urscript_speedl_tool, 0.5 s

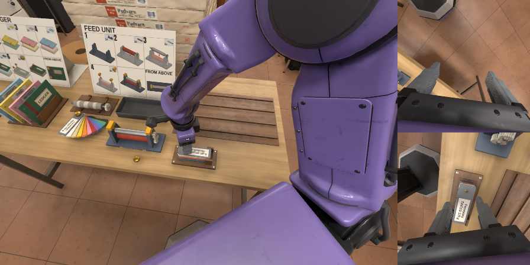R -45 513 298, 0 100 0, -25 0 97, 49. L -516 364 26, 0 100 0, -89 0 -45, 94. Base. Head -27 56. Camera 618, 0 83 56, 100 0 0

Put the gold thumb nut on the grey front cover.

speedl(in_tool([0.057, 0.015, -0.004, 0.00, 0.01, -0.73]), a=5) # right
rq_move(122) # right
speedl(in_tool([0.000, 0.000, 0.000, 0.00, 0.00, 0.00]), a=5) # left
rq_move(0) # left
set_base([0.000, 0.000, 0.000])
set_head([0.00, 0.00])
